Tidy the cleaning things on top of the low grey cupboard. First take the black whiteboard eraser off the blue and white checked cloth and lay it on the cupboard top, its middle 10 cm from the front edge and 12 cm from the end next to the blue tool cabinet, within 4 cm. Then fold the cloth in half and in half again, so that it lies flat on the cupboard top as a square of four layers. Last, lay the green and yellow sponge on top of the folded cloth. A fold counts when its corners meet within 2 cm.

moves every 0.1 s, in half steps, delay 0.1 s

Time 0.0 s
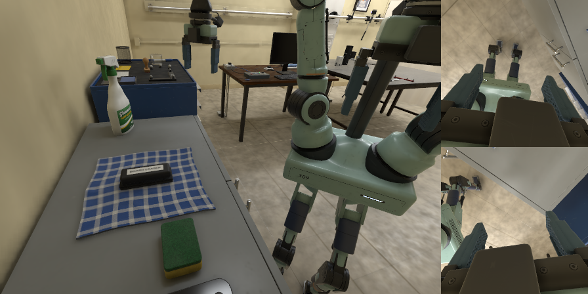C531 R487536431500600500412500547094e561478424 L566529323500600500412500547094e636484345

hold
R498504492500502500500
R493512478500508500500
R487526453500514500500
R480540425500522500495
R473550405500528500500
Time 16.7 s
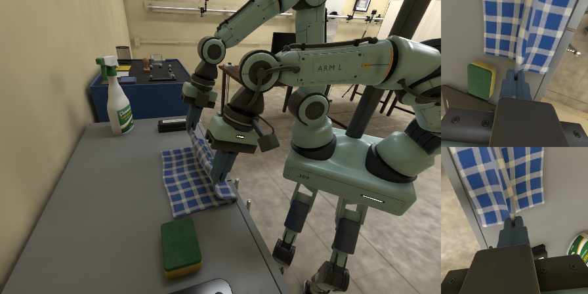C531 R479574395473596491410471469004e559478418 L501574336472596490590529531004e593515344

R439556479495498516500 L447554481495498516500
R453556483495500516500 L457554484495500514500
R463552486495500514500 L465550486495500512500
R471542490495500510500 L471542490497500510500
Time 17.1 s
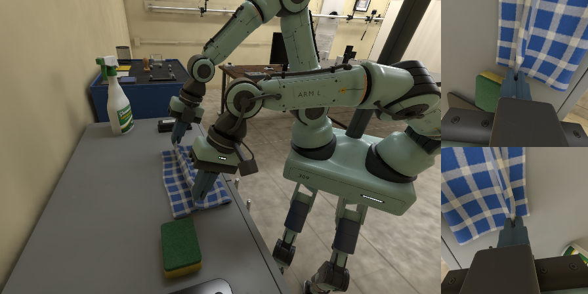C531 R468583391464593487413462469004e546483417 L491584332464592487587538531004e587524345

R479532491496500508500 L480530493498500508500
R488516495 L490516497
R496508496500500502528 L496506498500500502528
R498498500
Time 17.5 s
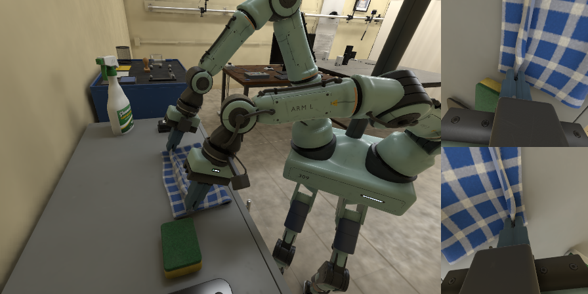C531 R465589389460591486415458470004e541485417 L488589331460591486585542531007e586528345

L500498500
R500496502 L500496500
R500494502 L500492500
R498480500 L500480500
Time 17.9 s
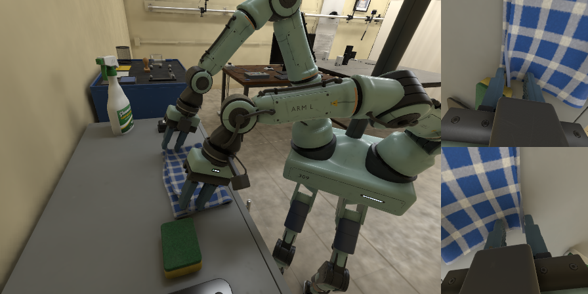C531 R465588390460591486415458469032e541485417 L488588331460591486585542531032e586528345

R496468500500502500500 L502464502500498500504
R496454500498514496500 L516442499502494500500
R500454504495528488500 L536428498506488500509
R504464506491546480500 L566430494512478497500
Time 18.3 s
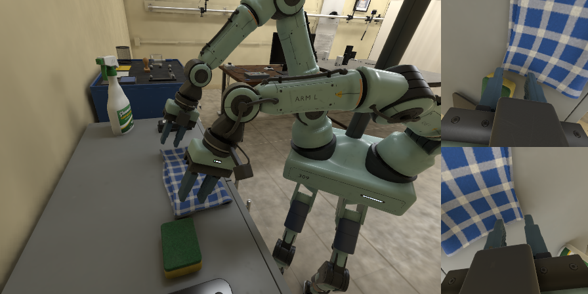C531 R464583390461591487413459473032e543484417 L489582331461591486585542532045e586526346

R509482510489560475500 L592440493518470495509e576414462
R511496511486568473500 L610452492520464495500e590412457
R511500513486572471504 L616456494522464495509e596416463
R511500511486572471500 L620456493522462495500
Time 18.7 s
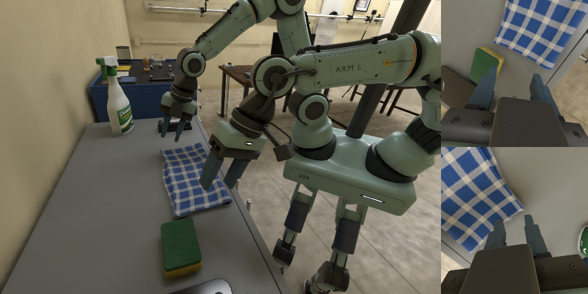C531 R465579391471595493404472509032e543484417 L505571330465593488578536551063e598511340

R513500509486572471500 L620456493524462495510
R513502509486572471500 L620456493522462495500
R513500509486574471500 L618456493522462495509
R513500509486574471500 L618456493522462495500
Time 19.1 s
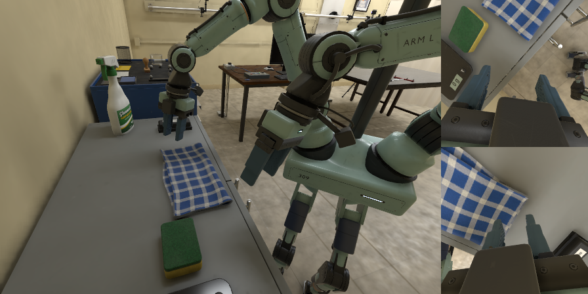C531 R468579393486599494414491551036e540486417 L526563329469595493565527572082e616498336

R512498507486572471500 L618456493524460493512
R512498505486570471500 L616456494524462493500
R510498505486566473504 L608458494522464495500
R506498506491556478500 L588466495518472495500
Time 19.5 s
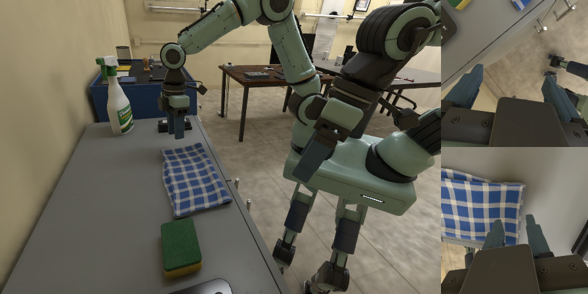C531 R470579394500599489445509583038e536488417 L546555328473596499546514587094e634489337

R506500504493540484500 L564476496512478497500
R502500502496522492500 L534488498508488498500
L514494499
hold
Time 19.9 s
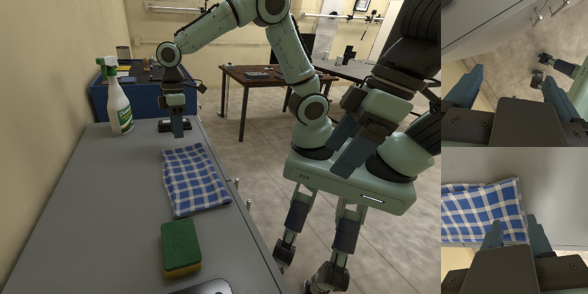C531 R471579395506599484467517593040e534489417 L557551327474596502535507593094e645485339

L500500500
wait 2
R502510498
R502524496
R504546492
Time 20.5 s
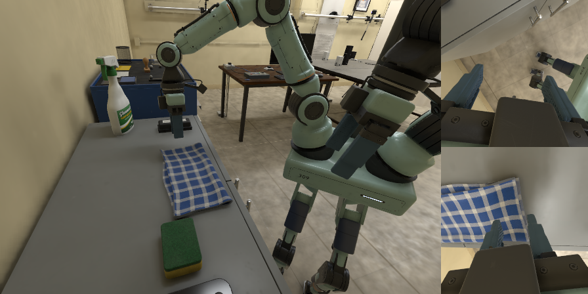C531 R471579395505598483467517593040e534489417 L557551327474597503535507593094e645485339

R503560488
R503562490e474520505
R504552492
R502534498
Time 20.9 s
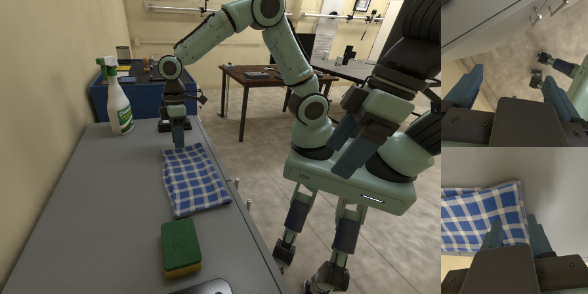C531 R471588393506598484466517593040e531492417 L557551327474597503535507593094e645485339

R500520498
R500510500
R500506500500500500495
R502504496
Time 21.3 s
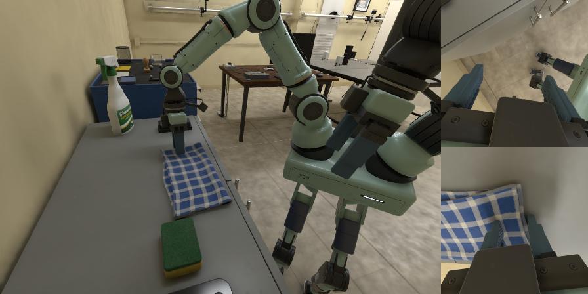C531 R472593393506598484466517593040e529493418 L557551327474597503535507593094e645485339

R503504490500500498495
R505504486
R505502482500500500495
R505502482
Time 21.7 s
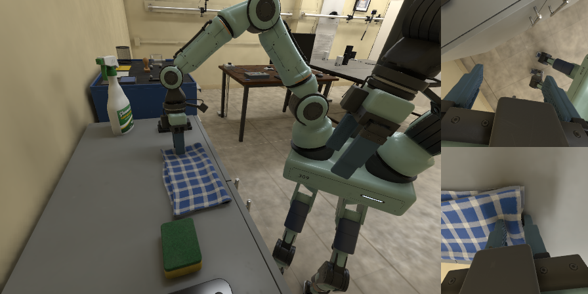C531 R472593392506598484466517593030e529493417 L557551327474597503535507593094e645485339

R505502484500500500495
hold
R504502494500500500495
R502494496
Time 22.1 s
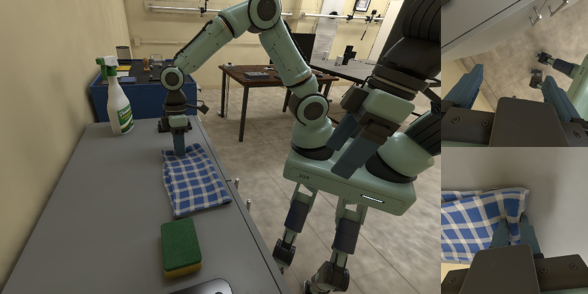C531 R473593389506599484466517593020e529493417 L557551327474597503535507593094e645485339

R504484494500500500495
R505466488
R507446480502500500497
R510428469506500502500
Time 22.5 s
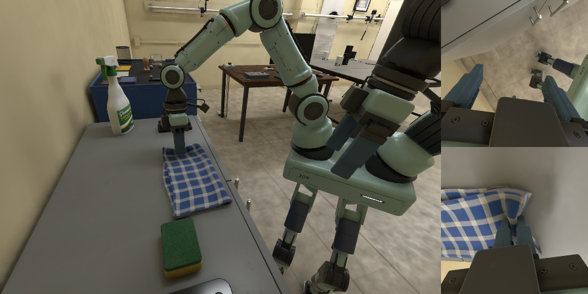C531 R473591388506599484467517593012e530492417 L557551327474597503535507593094e645485339

R514418459508500504497
R519420447512500505500
R523428437514500505500
R526440428516500505500
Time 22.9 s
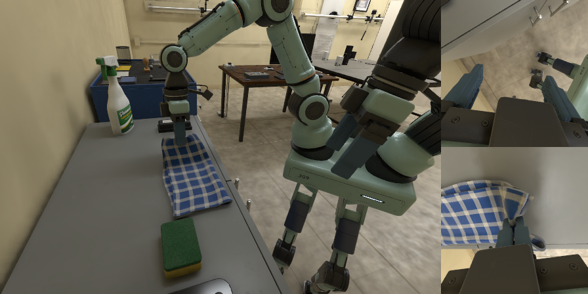C531 R476577382504599488466513593007e536488415 L557551327474597503535507593094e645485339

R526448426516500505500
R521460439514500505500
R516472455510500503500
R509486477
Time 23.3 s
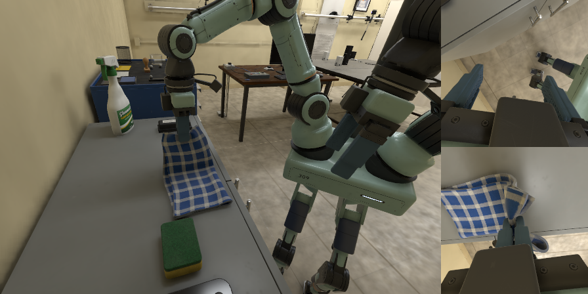C531 R480567369501600498466502594007e538487413 L557551327474597503535507593094e645485339

R503494490
hold
hold
hold
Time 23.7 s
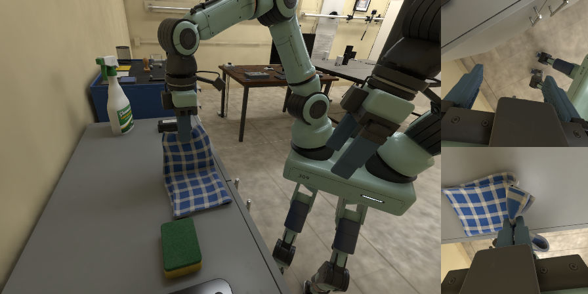C531 R481566366500600500466500594007e537488412 L557551327474597503535507593094e645485339

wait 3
R505506488504500502500
R512510469506500504500
R523520443512500503500
R530526422514500505497
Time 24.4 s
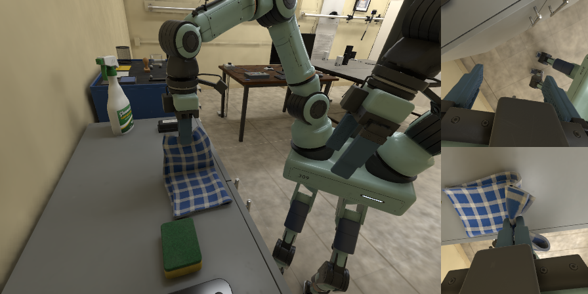C531 R482566364499600501466499594007e537488411 L557551327474597503535507593094e645485339

R531534414516500505500
R530540418514500507500
R524548433512500505500
R521554445508500504500
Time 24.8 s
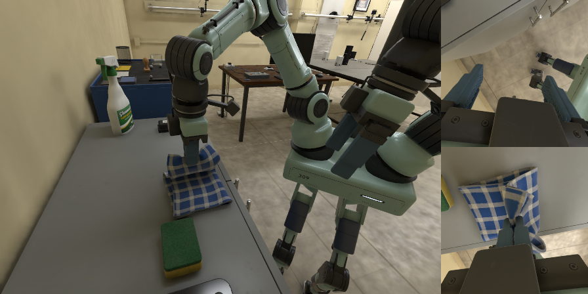C531 R487573349496599511466488593006e530493404 L557551327474597503535507593094e645485339

R516556455506500502500
R514554459506500502500
R510546469
R509534477504500502500
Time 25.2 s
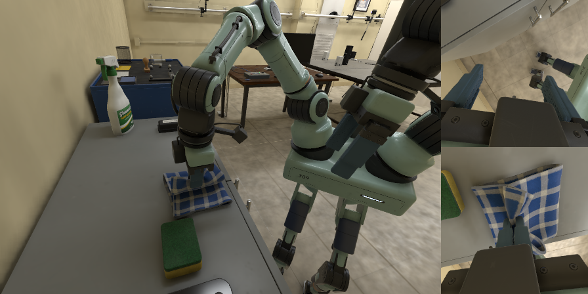C531 R490582341495599515466484593006e525499396 L557551327474597503535507593094e645485339

R505518488
hold
hold
hold
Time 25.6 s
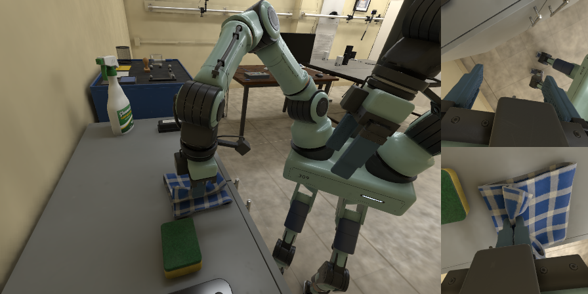C531 R491586339494599516467483593006e524502393 L557551327474597503535507593094e645485339

R500500502500500500536
hold
hold
hold
R500496498
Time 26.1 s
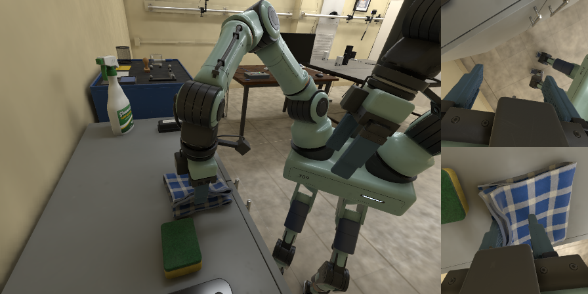C531 R491586339494599516467483593042e524502393 L557551327474597503535507593094e645485339

R500482494
R501464488500498500500
R501450480500486498500
R500446472498468496510
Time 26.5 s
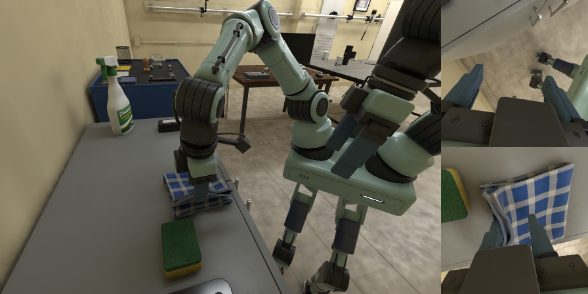C531 R491583338494599516466483593042e525501393 L557551327474597503535507593094e645485339

R494462466498446494500e492508496
R488482465496430492513
R482498465496420492500
R480502463495416490507
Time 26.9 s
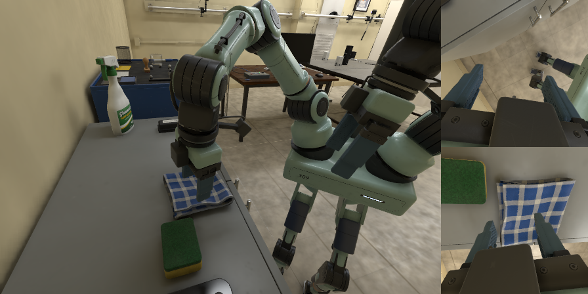C531 R491576333493599513442485580060e524502392 L557551327474597503535507593094e645485339

R482502463495416490500
R484502465495416490507
R484502465493414490500
R482502465493414490510
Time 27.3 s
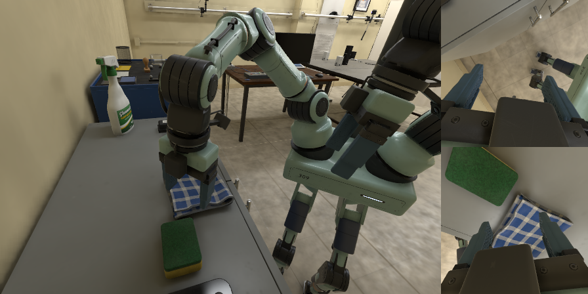C531 R488576326494600507410492542074e521506390 L557551327474597503535507593094e645485339

R482502465495416490500
R484502467496420492500
R488502473496434494500
R493502480496450496500
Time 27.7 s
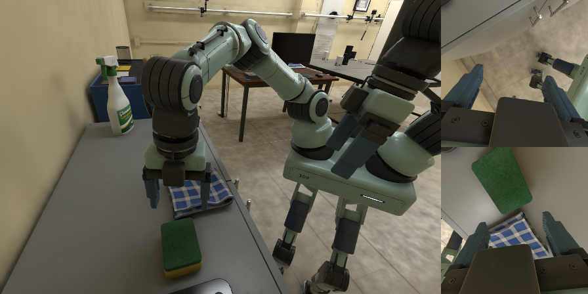C531 R484576320498600502400498493084e518512387 L557551327474597503535507593094e645485339

R495502490498472498500
hold
R500498498
hold
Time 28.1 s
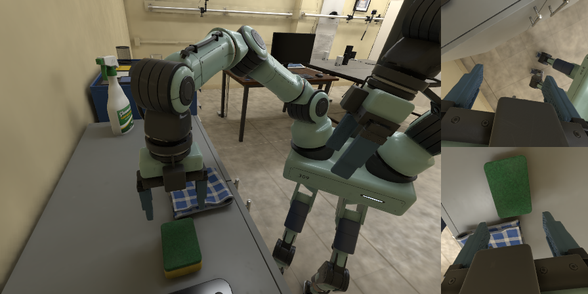C531 R483577318500600500404500470084e517515385 L557551327474597503535507593094e645485339

hold
R503508488
R509518473
R516534457
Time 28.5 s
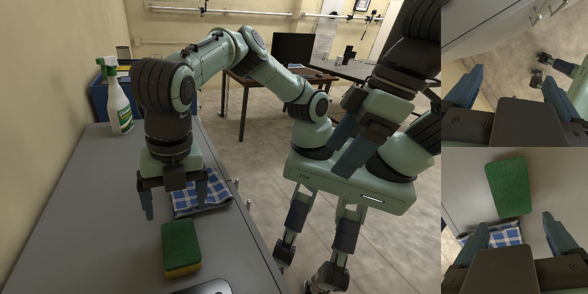C531 R484577318500600500404500470084e517515385 L557551327474597503535507593094e645485339

R517548449
R514558457e494544464
R508562471
R503552488
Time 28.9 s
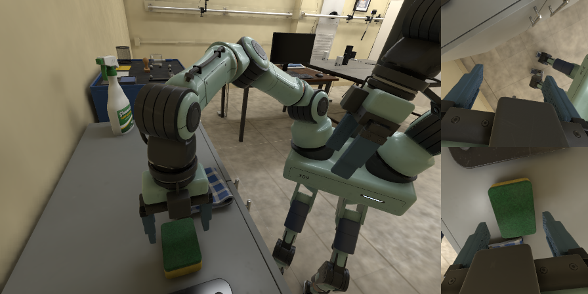C531 R486584309500600500404500471084e517521378 L557551327474597503535507593094e645485339

R502538496
R500520500
R500508500
hold
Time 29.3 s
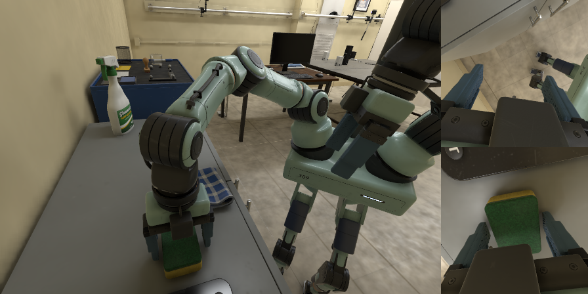C531 R487592308500600500404500471084e515524377 L557551327474597503535507593094e645485339

R500500500500500498495
R500500500
R500500500500500500495
hold
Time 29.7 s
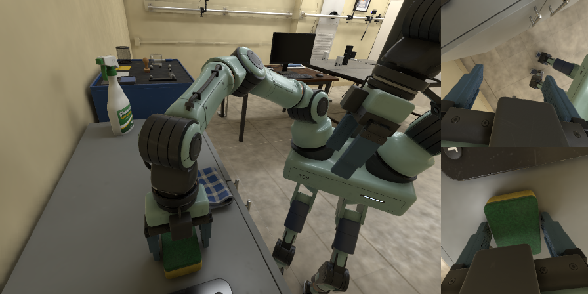C531 R487592308500600500404500471079e515525377 L557551327474597503535507593094e645485339

R500500500500500500495
hold
R500500500500500500495
hold
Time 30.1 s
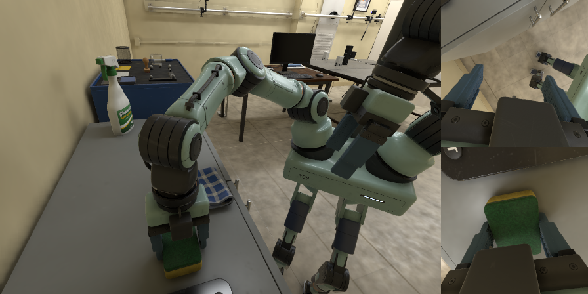C531 R487592308500600500404500471069e515525377 L557551327474597503535507593094e645485339

R500500500500500500495
hold
R500500500500500500495
hold
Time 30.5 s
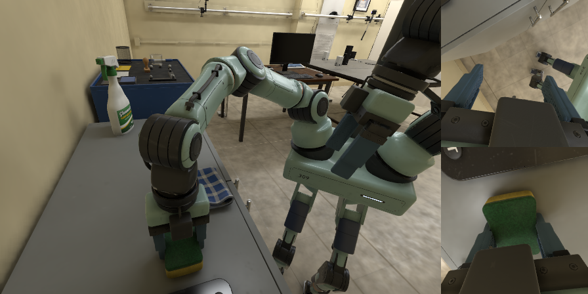C531 R487592308500600500404500471060e515525377 L557551327474597503535507593094e645485339

R500500500500500500495
hold
R500500500500500500495
hold
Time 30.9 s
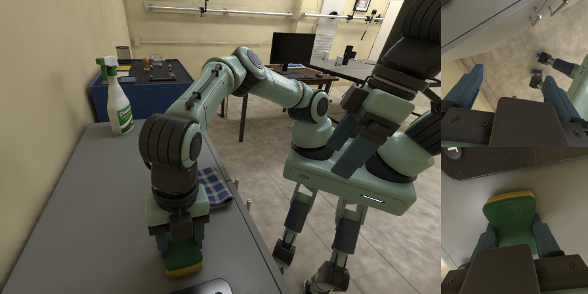C531 R487592308500600500404500471053e515525377 L557551327474597503535507593094e645485339

R500498502
R500484506
R501466512
R501452516
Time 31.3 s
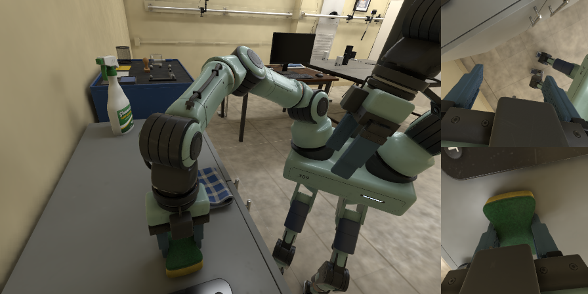C531 R487591308500600500404500471049e515524377 L557551327474597503535507593094e645485339

R503452516
R503466510
hold
hold
